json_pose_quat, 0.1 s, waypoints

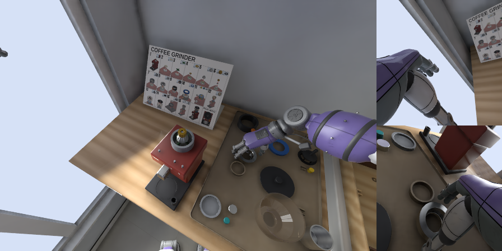R 371 -237 36, 0 0 -100, -8 100 0, 90, tips 15 -6 124, 24 99 126, 6 99 125, -10 41 65. L 356 449 415, 9 0 -100, -100 0 -9, 96, tips 15 12 123, 21 -106 124, 4 -106 125, -13 -107 122. Base. Head 1 51. Camera 77 2 580, 63 1 -78, 2 -100 0
{"right": {"position": [0.371, -0.237, 0.036], "rotation": [0.000, 0.039, -0.999, 0.000], "gripper": 0.090, "thumb": [0.015, -0.006, 0.124], "index": [0.024, 0.099, 0.126], "middle": [0.006, 0.099, 0.125], "ring": [-0.010, 0.041, 0.065]}, "left": {"position": [0.356, 0.449, 0.415], "rotation": [0.033, -0.705, 0.708, -0.032], "gripper": 0.096, "thumb": [0.015, 0.012, 0.123], "index": [0.021, -0.106, 0.124], "middle": [0.004, -0.106, 0.125], "ring": [-0.013, -0.107, 0.122]}, "base": [0.000, 0.000, 0.000], "head": [0.023, 0.892]}

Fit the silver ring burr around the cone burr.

{"right": {"position": [0.372, -0.237, 0.029], "rotation": [-0.002, 0.039, -0.999, 0.001], "gripper": 0.055, "thumb": [0.015, 0.011, 0.124], "index": [0.024, 0.086, 0.126], "middle": [0.006, 0.084, 0.125], "ring": [-0.010, 0.040, 0.064]}, "left": {"rotation": [0.029, -0.706, 0.707, -0.029]}, "head": [0.017, 0.884]}
